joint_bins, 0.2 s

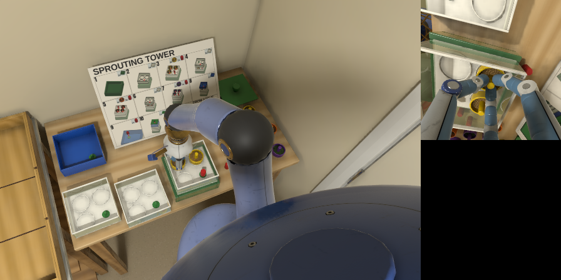R joints -16 16 -5 126 2 38 27, 408 70 83, 0 0 -100, 95 -30 0, 7, tips 0 -12 146, 10 6 146, -10 6 146. Torso joints 543. Base. Camera -35 242 1047, 42 -27 -86, -41 -91 9

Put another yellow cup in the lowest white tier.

128 128 128 128 128 127 128 0 128 123 130 133 131 131 122 132 132 128 128 128 128
